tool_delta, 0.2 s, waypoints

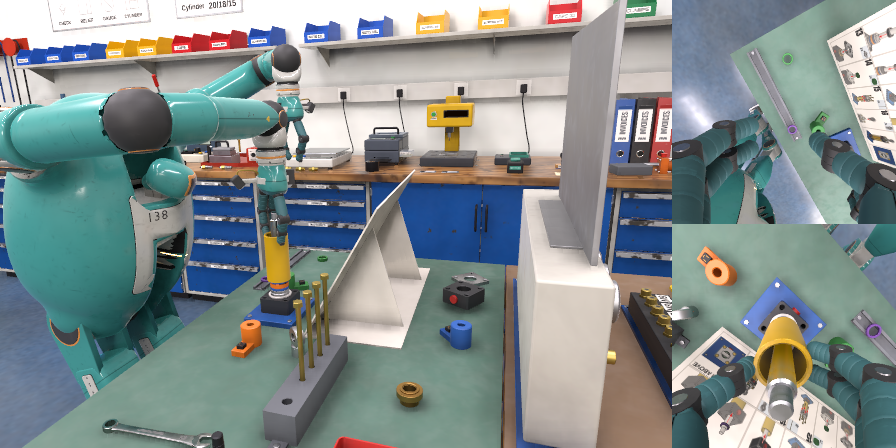R -136 278 953, -1 100 -1, -43 0 90, 41, tips 0 -31 145, 12 27 147, -12 27 146. L -120 149 1232, 0 100 0, 66 0 -75, 44, tips 0 31 145, 12 -30 147, -12 -30 147. Base. Camera 457, -1 26 96, 100 4 0

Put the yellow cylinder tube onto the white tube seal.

R499500512500500500486t500518495i500486496m500486496 L500500500500500500501t500500500i500501500m500500500 B500500500
